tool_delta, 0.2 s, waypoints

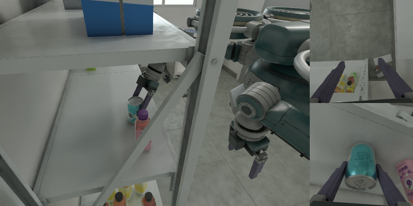R -64 423 557, -41 88 -23, 47 0 -88, 66. L 252 404 307, 23 96 14, 28 7 -96, 80. Camera 1677, 2 58 82, 100 -3 0

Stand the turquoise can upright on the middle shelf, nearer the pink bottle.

R500500499500500500490 L500500500
